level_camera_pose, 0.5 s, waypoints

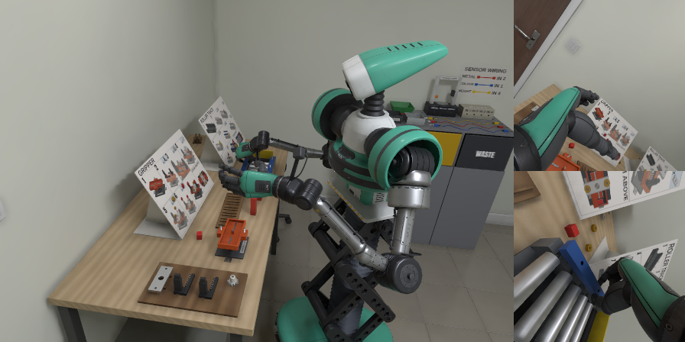R -28 761 1538, 16 77 62, -98 7 16, 7, tips 15 33 124, 15 64 125, 7 45 63, -10 43 56, -22 42 51. L -27 460 896, -36 10 93, 93 2 36, 96, tips 15 12 123, 21 -106 124, 4 -106 125, -13 -107 122, -28 -104 102. Base. Camera 1686, 1 47 88, 100 -3 0
R493690635516577562402507516007t500500500i500500500m500500500r500500500l500500500 L493615474464510593593502536096t500500500i500500500m500500500r500500500l500500500 B500500500

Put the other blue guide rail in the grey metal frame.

R493691635516577562402507516000t502516495i502485496m500499501l501499500
